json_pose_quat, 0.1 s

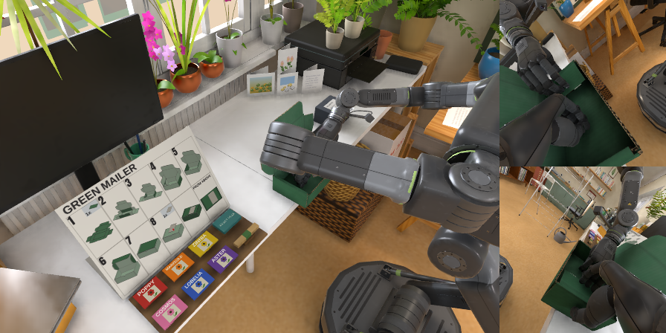R 447 -81 787, 0 24 -97, -1 97 24, 46, tips 15 17 125, 21 78 125, 4 79 125, -12 75 121, -27 77 109. L 453 46 749, 0 6 -100, 0 100 6, 0, tips 14 -56 117, 21 -48 122, 4 -51 122, -12 -59 122, -28 -61 109. Base. Camera 52 760 1609, 48 -54 -69, -76 -65 -2
{"right": {"position": [0.447, -0.081, 0.787], "rotation": [0.000, -0.005, 0.993, 0.120], "gripper": 0.046, "thumb": [0.015, 0.017, 0.125], "index": [0.021, 0.078, 0.125], "middle": [0.004, 0.079, 0.125], "ring": [-0.012, 0.075, 0.121], "little": [-0.027, 0.077, 0.109]}, "left": {"position": [0.453, 0.046, 0.749], "rotation": [0.001, 0.000, 0.999, 0.032], "gripper": 0.000, "thumb": [0.014, -0.056, 0.117], "index": [0.021, -0.048, 0.122], "middle": [0.004, -0.051, 0.122], "ring": [-0.012, -0.059, 0.122], "little": [-0.028, -0.061, 0.109]}, "base": [0.000, 0.000, 0.000]}

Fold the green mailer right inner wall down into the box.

{"right": {"position": [0.447, -0.082, 0.779], "rotation": [-0.001, -0.005, 0.996, 0.089], "gripper": 0.028, "thumb": [0.015, 0.022, 0.124], "index": [0.021, 0.075, 0.125], "middle": [0.004, 0.076, 0.124], "ring": [-0.012, 0.073, 0.121], "little": [-0.027, 0.074, 0.109]}, "left": {"position": [0.452, 0.048, 0.742], "rotation": [-0.001, -0.001, 0.999, 0.034], "gripper": 0.008, "thumb": [0.015, -0.035, 0.125], "index": [0.022, -0.058, 0.125], "middle": [0.003, -0.058, 0.126], "ring": [-0.013, -0.061, 0.123], "little": [-0.028, -0.060, 0.109]}}
